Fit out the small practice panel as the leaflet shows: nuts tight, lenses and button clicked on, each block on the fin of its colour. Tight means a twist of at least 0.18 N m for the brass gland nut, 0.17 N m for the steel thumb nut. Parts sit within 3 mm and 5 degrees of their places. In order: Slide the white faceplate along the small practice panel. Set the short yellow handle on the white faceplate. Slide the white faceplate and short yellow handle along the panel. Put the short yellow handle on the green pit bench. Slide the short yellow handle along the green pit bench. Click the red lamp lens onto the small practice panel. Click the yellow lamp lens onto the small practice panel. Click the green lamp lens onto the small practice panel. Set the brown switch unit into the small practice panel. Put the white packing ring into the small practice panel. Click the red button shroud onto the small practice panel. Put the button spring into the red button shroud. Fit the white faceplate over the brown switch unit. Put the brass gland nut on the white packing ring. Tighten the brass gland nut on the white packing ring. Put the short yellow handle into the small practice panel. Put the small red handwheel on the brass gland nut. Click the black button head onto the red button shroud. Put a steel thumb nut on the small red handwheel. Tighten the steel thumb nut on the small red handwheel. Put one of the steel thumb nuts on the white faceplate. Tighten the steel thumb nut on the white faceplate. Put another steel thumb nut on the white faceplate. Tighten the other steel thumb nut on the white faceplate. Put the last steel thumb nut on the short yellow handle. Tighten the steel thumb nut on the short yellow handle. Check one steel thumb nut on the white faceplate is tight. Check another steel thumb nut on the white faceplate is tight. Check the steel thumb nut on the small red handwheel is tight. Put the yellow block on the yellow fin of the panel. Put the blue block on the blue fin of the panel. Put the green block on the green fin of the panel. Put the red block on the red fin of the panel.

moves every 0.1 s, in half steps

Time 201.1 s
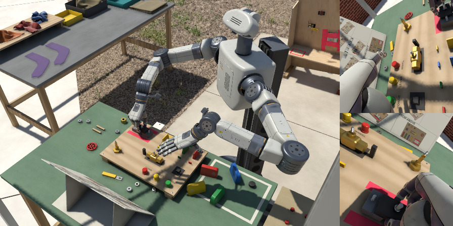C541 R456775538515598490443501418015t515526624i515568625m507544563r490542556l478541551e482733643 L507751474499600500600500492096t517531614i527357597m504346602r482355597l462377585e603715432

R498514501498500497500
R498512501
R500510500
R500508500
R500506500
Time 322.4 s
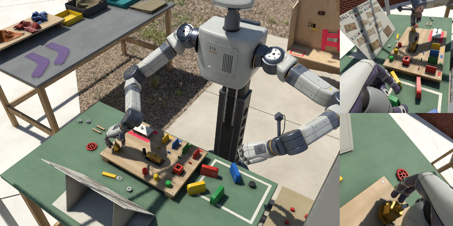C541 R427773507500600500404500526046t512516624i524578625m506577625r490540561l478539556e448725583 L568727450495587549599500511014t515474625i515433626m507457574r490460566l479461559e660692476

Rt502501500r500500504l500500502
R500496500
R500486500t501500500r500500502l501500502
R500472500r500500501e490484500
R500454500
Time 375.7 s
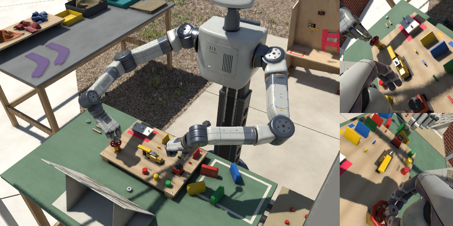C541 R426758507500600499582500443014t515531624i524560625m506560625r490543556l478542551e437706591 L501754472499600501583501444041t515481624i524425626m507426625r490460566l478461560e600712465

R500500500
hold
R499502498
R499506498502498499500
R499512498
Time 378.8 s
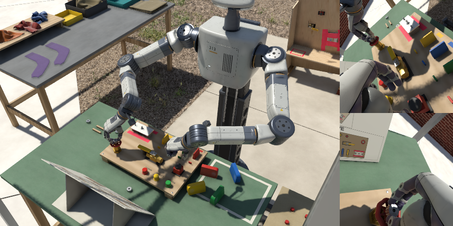C541 R427763507500600501401500484014t514531624i524560626m506559625r490543556l478542551e440715596 L501754472499600500583501444041t515481624i524425626m507426625r490460566l478461560e600712465

R502504499501608502500
R502504499501570502500
hold
hold
Rt504510497
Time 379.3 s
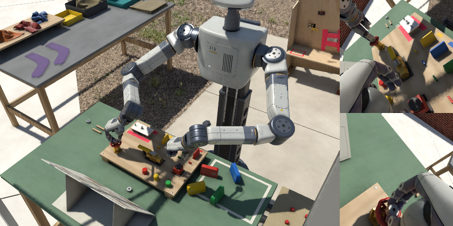C541 R427763507500600501403499524013t515532624i525560626m506560625r490543556l478542551e445720583 L501754472499600500583501444041t515481624i524425626m507426625r490460566l478461560e600712465

R500502497t502505499i499497499m500498499
R502500496t499500500i500501500m500501500
R502498496499500498500t500498500i500502500m500502500
R502496496499494498500t500496500i500504500m500504500
R500496497499458498500t500494500i499506500m500505500r500498502l501499502e481484537
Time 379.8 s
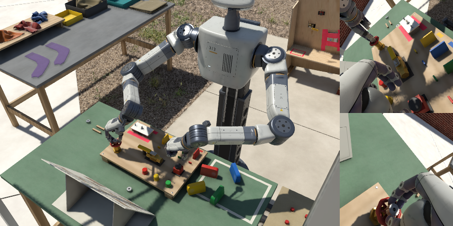C541 R427763506500600501402500521020t515529624i525564626m506564626r490543556l478542551e445720583 L501754472499600501583501444041t515481624i524425626m507426625r490460566l478461560e600712465

R499498498500418500500t500497500m500505500r500497504l500499503
R500498503500394500500i499502499m500503499r500498507l501498505
R501500504499388498500m500501500l500499503e468464600
R501500504499386498500i500499500m500499500r500500504l501498503
R500500503499386498500l501499503
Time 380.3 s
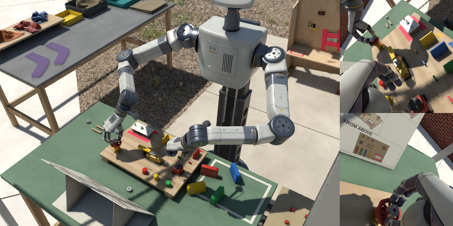C541 R427763507500600501423501436026t515527624i524567625m506567625r490540564l478539557e438712603 L501754472499600501583501444041t515481624i524425626m507426625r490460566l478461560e600712465

R498500501497394500500r500500502l501499503
R498498501497404500500r500500502e487460540
R498498501499410498500
R496498501499416498500l500500501
R497500500499416498500
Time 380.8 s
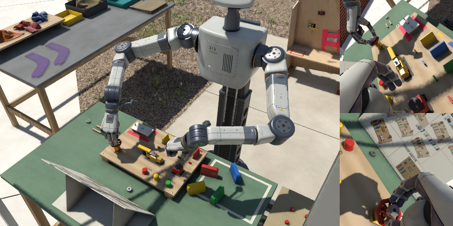C541 R427763507499600501492501400025t515527624i524567626m506567625r490540566l479539559e435704612 L501754472499600501583501444041t515481624i524425626m507426625r490460566l478461560e600712465

R497500500499414498500
R499500498499414498500
R499502498499410498500
R498500497499402498500
R498500497499392498500
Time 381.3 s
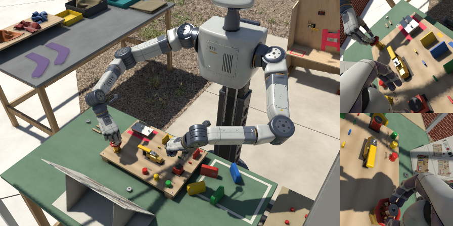C541 R426762507500600500565500424025t515527624i524567626m506567625r490540566l479539560e436707601 L501754472499600500583501444041t515481624i524425626m507426625r490460566l478461560e600712465

R499500496502388499500
R500502497503388500500e528476365
R502500499501386502500
R500498500501400502500
R501502502503438500500
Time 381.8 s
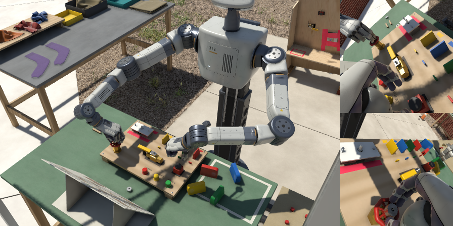C541 R426763506501600499600499504025t515527624i524567626m506567625r490540566l479539560e443703570 L501754472499600501583501444041t515481624i524425626m507426625r490460566l478461560e600712465

R498506501503476500500
hold
R497504502
hold
hold
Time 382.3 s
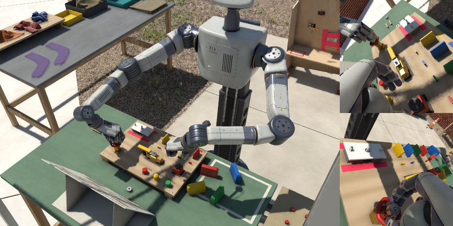C541 R426764506501600500600499508025t515527624i524567626m506567625r490540566l479539560e446702565 L501754472499600501583501444041t515481624i524425626m507426625r490460566l478461560e600712465

hold
Rt500503500i500496500m500497500
Rt500505500i500494500m500495500
R500500500500502500500i500494500m500495500
R500500500501534502500t500504500i500494500m500495500
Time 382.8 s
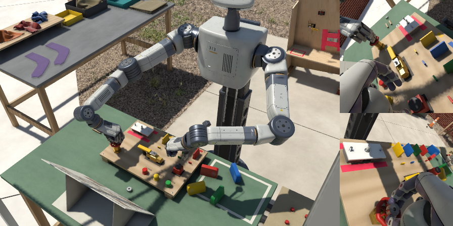C541 R426763506501600501600499507017t515530625i524562626m506562625r490540566l479539560e446702565 L501754472499600501583501444041t515481624i524425626m507426625r490460566l478461560e600712465

R498500501500574503500t500499500i500499499m500495500e456516601
R498500504498604501500t501505499i499496499m500499499
R499500506497612500500t502512497i498493498m500497498r500500497l501501498
R500498503497614500500t502516495i498490497m500494496e470506636
R501498502497612500500m500493497r500500497l501500497
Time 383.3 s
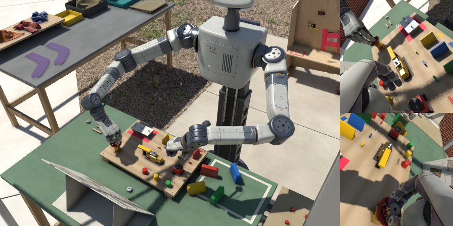C541 R426764507499600501569501428013t514533624i524561626m506561625r490540563l479540558e437706593 L501754472499600501583501444041t515481624i524425626m507426625r490460566l478461560e600712465

R501498502497608500500t502513496r500500497l500500497
R501498502497596500500
R501498502497588500500r500500497l500500498
R503498500498584501500r500501497l501501498
R503498500498582501500e504510525
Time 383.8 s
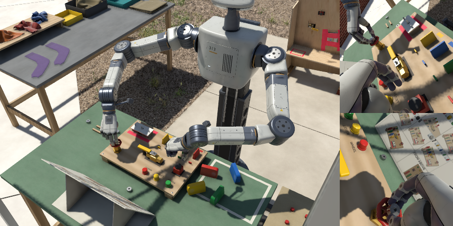C541 R427764507500600501498501400013t513533624i524560626m506561625r490541559l479540554e435703611 L501755472499600501583501444041t515481624i524425626m507426625r490460566l478461560e600712465

R503498498498584501500t503513496r500501497l500501498e514542512
R502498499500592500500e522566496
R502498499500600500500
R502498499498608501500t504513496r500501499l500501499
R502498499500610503500
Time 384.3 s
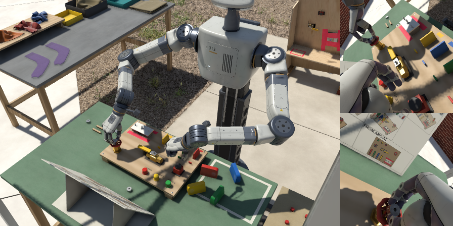C541 R427764507500600500425500434013t514533624i524560626m506561625r490542557l478541552e439715608 L501755472499600501583501444041t515481624i524425626m507426625r490460566l478461560e600712465

R503498498501612502500
R503498498501602502500r499501499l500500499
R503498498501562502500
hold
R503496500501504502500
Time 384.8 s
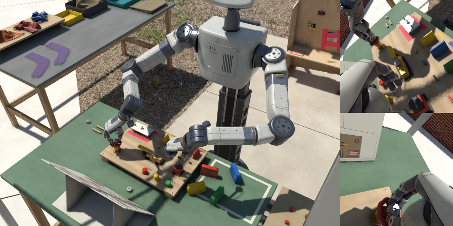C541 R427764507500600500401500484013t514533624i524560626m506561625r489543556l478542551e443722594 L501755472499600501583501444041t515481624i524425626m507426625r490460566l478461560e600712465

hold
Rt504512496i498492497
Rt501505499i499496499m500497499
R502496499t500499500i500501500m500501500
R502494499t500497500i500502500m500503500
R502492499t500496500i500504500m500504500
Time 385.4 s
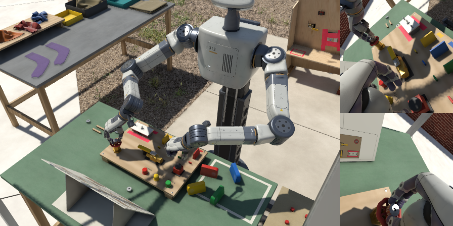C541 R427763507499600500401499484018t514531624i524563626m506564626r489543556l478542551e443722594 L501754472499600501583501444041t515481624i524425626m507426625r490460566l478461560e600712465

R500494500502470499500t500496500m500503500
R498498501502428499500t500498500e476470561
R496500505500398500500i500501500m500501499
R498500507500390500500i500502499r500500503l501499503
R498498504499392498500t501499500r500499504l500499503
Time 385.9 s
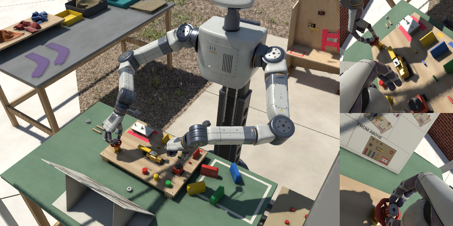C541 R427762507499600501433500425024t514528624i524566625m506567625r490542557l478541552e439715607 L501754472499600501583501444041t515481624i524425626m507426625r490460566l478461560e600712465

R500500500499398498500r500498507l501498506e484456545
R499500498499406498500
R497500500499410498500i499500500r500500504l500500503
R496500501499412498500r500500502l500500502
R496500501499412498500r500500502
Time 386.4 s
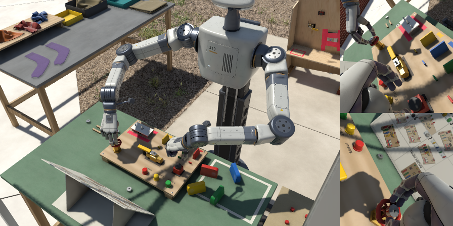C541 R427762507500600501506501400025t515527624i523567625m506567625r490541564l478539558e436708611 L501754472499600501583501444041t515481624i524425626m507426625r490460566l478461560e600712465

R497500500499408498500
R499500498499404498500r500500501l501500501
R498500497500398500500
R499500496500392500500
R500502497500388500500
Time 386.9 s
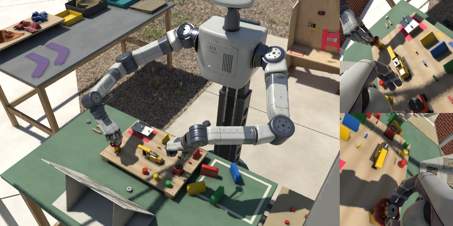C541 R426762507500600500580500439025t515527624i523567625m506567625r490541565l479539559e438710594 L501754472499600500583501444041t515481624i524425626m507426625r490460566l478461560e600712465

R500502500500386500500e524468369
R500500500503386500500
R499498498503402500500
R500502500503442500500
R498506501
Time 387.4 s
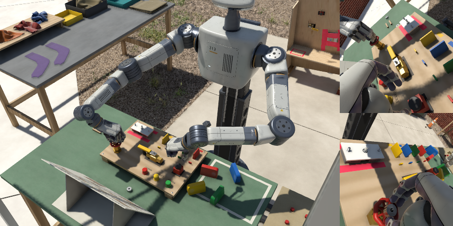C541 R426763506501600500600499508025t515527624i523567625m506567625r490541565l479539559e446703566 L501755472499600501583501444041t515481624i524425626m507426625r490460566l478461560e600712465

R496506505
hold
hold
hold
Rt500502500i500498500m500497500
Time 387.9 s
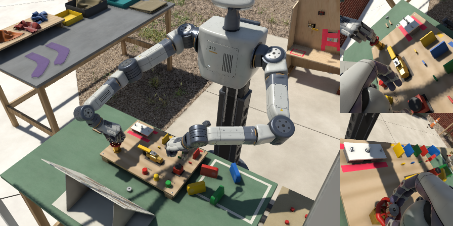C541 R426763506500600500600500509025t515527624i523567625m506567625r490541565l479539559e446703565 L501754472499600501583501444041t515481624i524425626m507426625r490460566l478461560e600712465

Rt500504500i500497500m500496500
Ri500496500
Rt500503500i500496500m500496500
Rt500503500i500496500m500496500
Rt500503500i500501500m500496500
Rt500501500i500499500m500500499
Rt501508498i500496499m500498499r500500499l500500499
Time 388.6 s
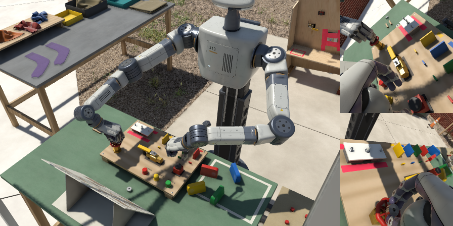C541 R426763506500600500600500509017t515531624i524564625m506562625r490541565l479539559e446703565 L501754472499600501583501444041t515481624i524425626m507426625r490460566l478461560e600712465

R500502500500502500500t501510497i499495499m500496498r500500497l500500497
R500502500500534500500t501508498i499496499m500497499l501500497
R501500502498576501500t501509497m500496498r500500497e457524603
R501500504498604501500t501510497i499495499r500500497l501501498
R501500504497612500500t501511496i499494498l500500498
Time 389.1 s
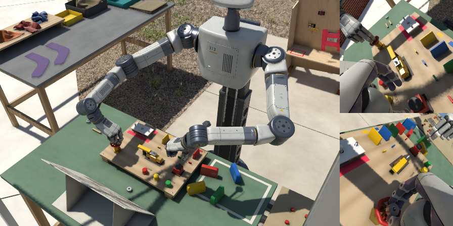C541 R426763506499600501591501459014t514532624i523563625m507561624r490541561l479540555e440707581 L501755472499600501583501444041t515481624i524425626m507426625r490460566l478461560e600712465

R502500503499614498500t503512496m499495498r500500497l500500498
R501500502499612498500t503513496i499494498l500500498e482502619
R501500502497606500500r500501497l500501498
R504500502497598500500l500501498
R504500502497592500500
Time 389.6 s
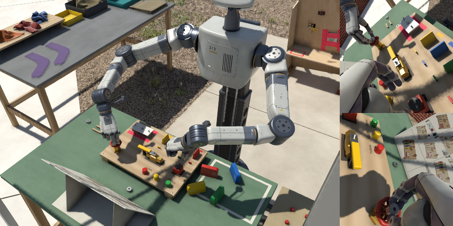C541 R426763507500600500524501403014t514533623i523563625m506561624r490541557l478541552e436708607 L501754472499600501583501444041t515481624i524425626m507426625r490460566l478461560e600712465

R504500499498588501500i499493498r500501498l500501499e502504539
R504500499498586501500e514536525
R504500499498588501500
R504500499500594500500
R503500498500600500500
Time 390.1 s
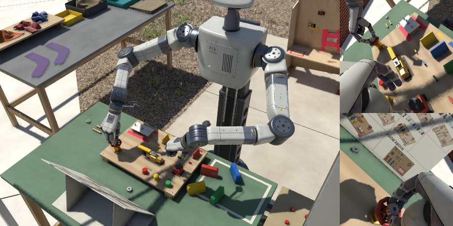C541 R427763507500600500450500413014t513533623i523563625m506561624r490542556l478541551e438713612 L501754472499600501583501444041t515481624i524425626m507426625r490460566l478461560e600712465

R503500498500606500500
R503500498500610503500t505512496r500501500
R502500496501614502500
R502500496501596502500
R502500496501554502500
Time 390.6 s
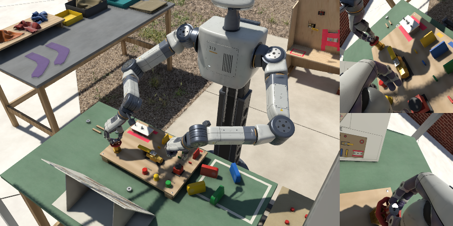C541 R427763507500600499402500481014t514533623i523563625m506561624r490543556l478541551e444723596 L501754472499600501583501444041t515481624i524425626m507426625r490460566l478461560e600712465

hold
hold
R500498497t503510497i499494498m500496499
R501496494t501504499i500498499m500499499
R502494496t500499500i500501500m500501500
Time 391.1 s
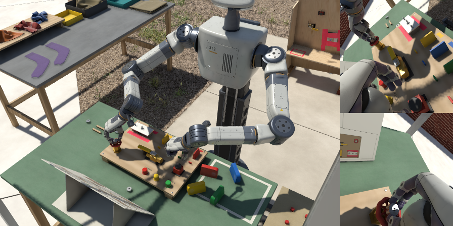C541 R427763507499600500401499484015t514532624i523563625m506561624r490543556l478541551e445724594 L501754472499600501583501444041t515481624i524425626m507426625r490460566l478461560e600712465

R500492497500494500500t500497500i500503500m500503500
R499494498500458500500
R500498500503418500500i500502500
R500500503503392500500i500501500
R500500503500386500500e474454578
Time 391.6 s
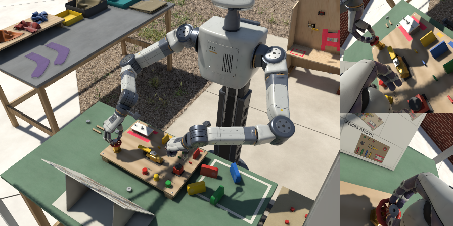C541 R427762507499600501424500435020t514530623i523566625m506564625r490543556l478541551e441720604 L501754472499600501583501444041t515481624i524425626m507426625r490460566l478461560e600712465

R498500501499388498500
R498500501499392498500t500499500m500501500r500500501l500500501e476442541
R498500501499398498500t501498500r500498504l500499504e478440517
R496498501499408498500m500501500
R496500501499412498500r500499504l501498503
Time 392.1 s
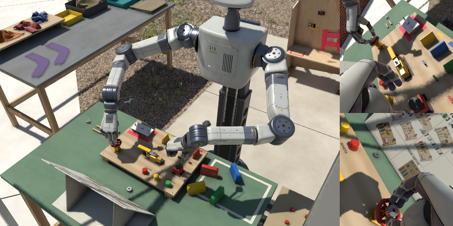C541 R427762507499600501500501400023t515528623i523566625m506565625r490541560l478540555e436707612 L501754472499600501583501444041t515481624i524425626m507426625r490460566l478461560e600712465

R497502500499412498500m501501500r500499504l501499503
R496500498499410498500t500499501r500499504l501499503e501504449
R499500498500402500500
R499500498500394500500r500500502l500500502
R500500497500388500500r500500502
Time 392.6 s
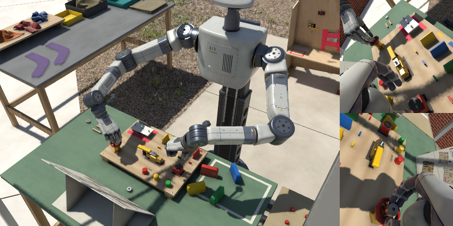C541 R426762507500600500574500432024t515527624i523566625m507566625r490540565l479539559e437709598 L501754472499600500583501444041t515481624i524425626m507426625r490460566l478461560e600712465

R500500497500388500500m500501501
R500500497503388500500
R502500499503392500500
R502502499503420500500
R501506502
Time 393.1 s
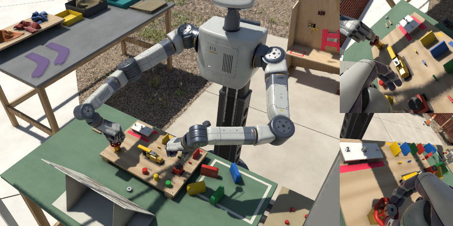C541 R426763506501600499600499507025t515527624i523566625m507567626r490540566l478539559e445704568 L501755472499600501583501444041t515481624i524425626m507426625r490460566l478461560e600712465

R498508504
hold
hold
hold
hold
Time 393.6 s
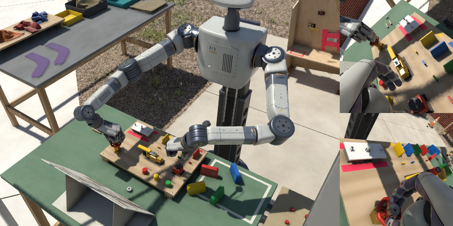C541 R426763506500600500600500508025t515527624i523566625m507567626r490540566l478539559e446704566 L501754472499600501583501444041t515481624i524425626m507426625r490460566l478461560e600712465

R500500500500498500500
Rt500504500i500497500m500496500
Rt500505500i500496500m500494500
R500500500t500505500i500496500m500494500
Rt500505500i500496500m500494500
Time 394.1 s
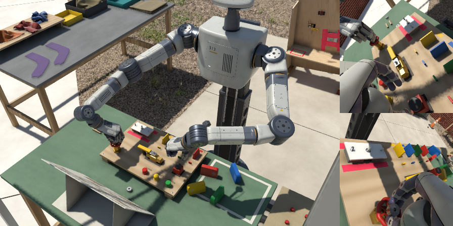C541 R426763506500600500600500509017t515531625i523563625m507563626r490540566l478539559e446704566 L501754472499600501583501444041t515481624i524425626m507426625r490460566l478461560e600712465

Rt500502499i500499500m500498499
Rt501509497i500497499m499496497r500500499l501500499
Rt501515495i499495498m499493496r500500497l501500497
Rt502516495i499493498
R500500500500504500500i499493498m500492497r500500497
R500500500500534500500r500500497l500500498e480506543
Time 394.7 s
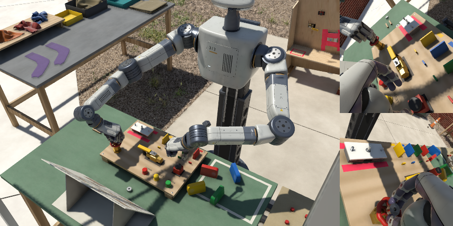C541 R426764506500600500600500508015t515532624i524562625m506562625r490540563l479539556e446704566 L501754472499600501583501444041t515481624i524425626m507426625r490460566l478461560e600712465

R500500500500576500500l500500498
R500500503498604501500r500500497l500501498
R500498503497612500500
R500498503497614500500t501515495r500501497l500501498e472514635
R501498502499612498500
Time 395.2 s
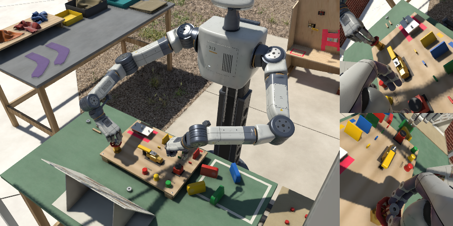C541 R426763507499600500576501435014t515533624i524562625m506561625r490540559l479540553e438709593 L501754472499600501583501444041t515481624i524425626m507426625r490460566l478461560e600712465

R501498502497606500500
R501498502497598500500r499501499l500501498
R503500500498592501500
R504500499498588501500e501502542
R504500499498586501500i499492497r500501499e512530526
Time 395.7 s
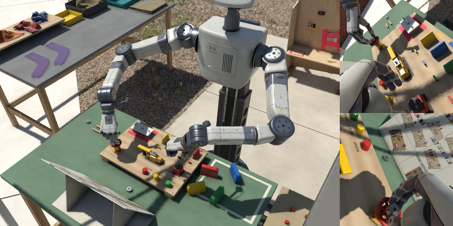C541 R426763507499600500503501400014t514533624i524562625m506561625r490541557l478542551e436707611 L501754472499600501583501444041t515481624i524425626m507426625r490460566l478461560e600712465

R503498500498590501500e517546509
R502500499500596500500
R502498499500602500500
R503498498500606500500
R503498498500610503500t504514496i498493498r500501499
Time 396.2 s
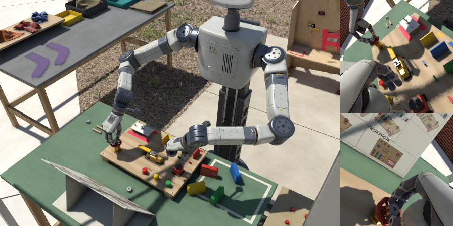C541 R427763507501600500428500430014t514533624i524562625m506562625r490542556l478542551e440718608 L501754472499600501583501444041t515481624i524425626m507426625r490460566l478461560e600712465

R503498498500612503500
R503498498501596502500
R502498496501554502500
R500498497
hold
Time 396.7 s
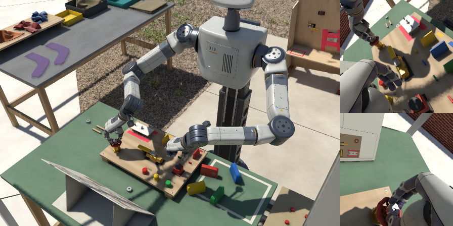C541 R427763507499600500401499484014t514533624i523562625m506561625r490543556l478542551e445725594 L501754472499600501583501444041t515481624i524425626m507426625r490460566l478461560e600712465

hold
R500496497t502512497i499493498m500494498
Rt501504499i500498499m500498499
R500492497t500499500i500501500m500501500e496490498
R502490499500494500500t500497500i500503500m500503500
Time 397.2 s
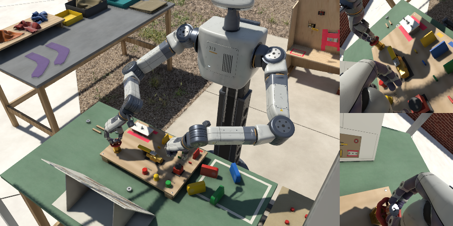C541 R427763507499600500401499484016t514531624i524563625m506562626r490543556l478542551e445724594 L501754472499600501583501444041t515481624i524425626m507426625r490460566l478461560e600712465

R500492500500458500500t500497500i500504500m500504500
R500500503500418500500
R498502504500392500500i500501500
R498500504500388500500t500498500m500501500r500499504l500499503
R497498502500388500500t501498500r500499503
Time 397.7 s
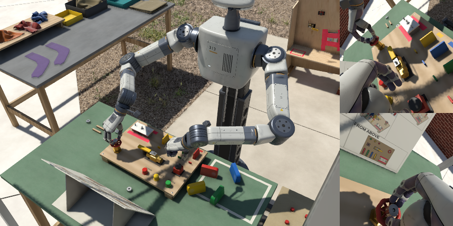C541 R427762507499600501430500428023t514528624i524566625m506566626r490542556l478541551e440718608 L501754472499600501583501444041t515481624i524425626m507426625r490460566l478461560e600712465

R498500501499390498500r500498507l501498506e475440539
R497500500499398498500r500499504l500499504e475434519
R496498501499410498500l500500503
R497498502499414498500r500500502l500500502
R498500501499412498500r500500502
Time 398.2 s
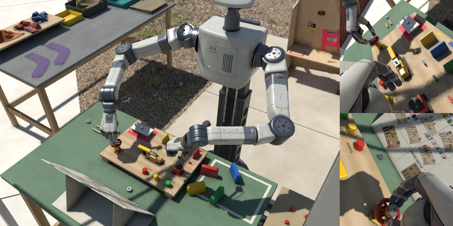C541 R427762508499600501508501400025t515527624i524566625m506567626r490541563l478540557e436707611 L501754472499600501583501444041t515481624i524425626m507426625r490460566l478461560e600712465

R497500500499410498500r500500502
R498500497500402500500r500500502l501500501
R499500498500394500500e507500404
R500500497500390500500
R499500498500386500500l500500501
